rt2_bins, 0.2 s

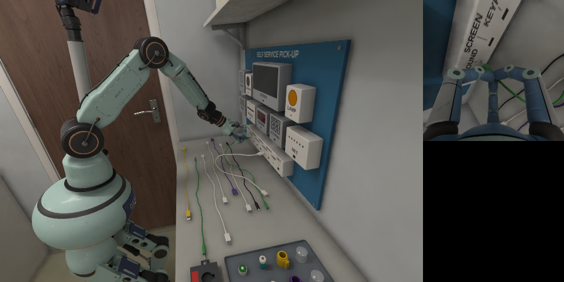R 607 213 110, 71 -4 -71, -71 3 -71, 1, tips 0 -6 129, 8 4 132, -9 5 132. Base. Camera 319 -678 539, 12 90 -42, 98 -17 -9

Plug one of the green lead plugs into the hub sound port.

0 125 128 127 128 128 128 255 128 128 128 128 128 128 128 128 128 128 128 128
